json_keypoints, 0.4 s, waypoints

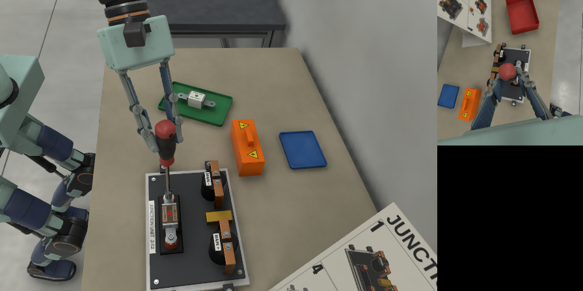R 500 -249 243, 28 -46 -84, -85 -52 0, 33. Camera 555 -621 674, 7 63 -77, 100 0 9
{"arm": {"points": [466.3, -193.3, 343.3, 522.5, -235.2, 242.5, 477.8, -262.7, 242.6]}}

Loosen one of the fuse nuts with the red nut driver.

{"arm": {"points": [457.2, -199.7, 344.1, 506.5, -243.8, 243.5, 490.8, -257.0, 243.6]}}
